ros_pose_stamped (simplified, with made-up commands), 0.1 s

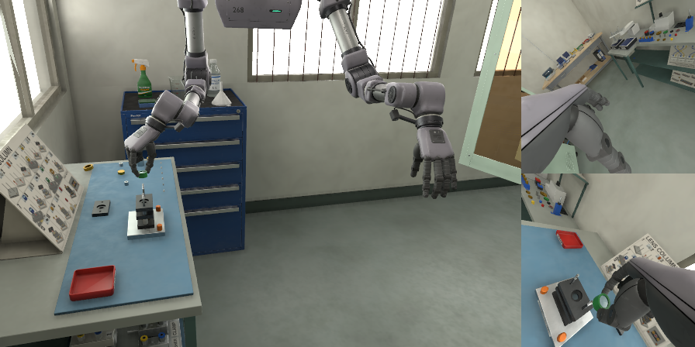R 363 -350 178, 0 -7 -100, 69 -72 5, 12, tips 15 27 124, 22 63 125, 5 45 63, -12 43 55, -28 40 51. L 592 425 269, 0 0 -100, -100 0 0, 96, tips 15 12 123, 26 -105 124, 5 -106 125, -16 -106 122, -40 -102 103. Base. Camera 1528 0 703, -91 2 -41, 0 100 3
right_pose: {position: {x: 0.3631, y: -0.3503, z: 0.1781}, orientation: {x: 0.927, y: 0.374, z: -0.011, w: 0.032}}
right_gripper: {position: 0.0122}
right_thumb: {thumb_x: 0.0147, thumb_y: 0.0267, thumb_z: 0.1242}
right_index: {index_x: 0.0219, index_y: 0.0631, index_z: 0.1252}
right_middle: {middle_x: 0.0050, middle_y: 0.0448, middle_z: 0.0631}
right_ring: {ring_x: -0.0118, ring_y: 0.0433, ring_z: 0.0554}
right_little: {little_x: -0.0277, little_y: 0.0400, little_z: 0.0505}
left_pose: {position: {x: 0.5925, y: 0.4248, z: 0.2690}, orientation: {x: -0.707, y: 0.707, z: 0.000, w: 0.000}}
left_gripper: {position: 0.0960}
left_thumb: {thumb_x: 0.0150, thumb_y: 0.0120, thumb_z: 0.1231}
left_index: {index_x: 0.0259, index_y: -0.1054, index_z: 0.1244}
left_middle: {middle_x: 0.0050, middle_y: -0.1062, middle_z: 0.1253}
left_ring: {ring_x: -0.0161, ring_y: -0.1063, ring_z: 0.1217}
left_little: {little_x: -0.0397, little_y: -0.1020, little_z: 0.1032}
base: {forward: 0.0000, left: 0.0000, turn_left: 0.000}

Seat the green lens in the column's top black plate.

right_pose: {position: {x: 0.4015, y: -0.3407, z: 0.1631}, orientation: {x: 0.912, y: 0.409, z: 0.011, w: 0.023}}
right_gripper: {position: 0.0000}
right_thumb: {thumb_x: 0.0168, thumb_y: 0.0405, thumb_z: 0.1206}
right_index: {index_x: 0.0209, index_y: 0.0494, index_z: 0.1204}
right_ring: {ring_x: -0.0116, ring_y: 0.0435, ring_z: 0.0553}
right_little: {little_x: -0.0275, little_y: 0.0401, little_z: 0.0504}
left_pose: {position: {x: 0.5925, y: 0.4247, z: 0.2690}, orientation: {x: -0.707, y: 0.707, z: 0.000, w: 0.000}}
base: {forward: 0.0002, left: 0.0000, turn_left: 0.000}
